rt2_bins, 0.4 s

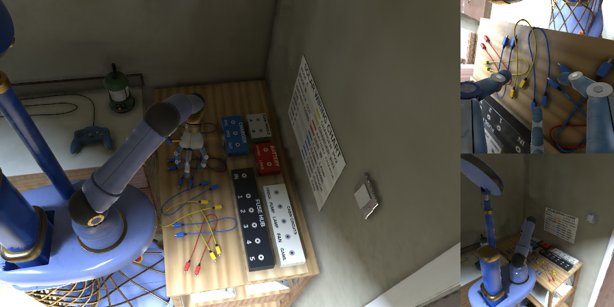R 362 220 885, -17 -57 -80, 20 78 -60, 75, tips 0 -51 147, 37 21 147, -37 22 147. Base. Camera 350 -536 2098, 12 55 -83, 99 -15 4

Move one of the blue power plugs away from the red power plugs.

0 131 125 89 115 128 125 140 128 131 128 126 128 128 130 126 128 128 128 128
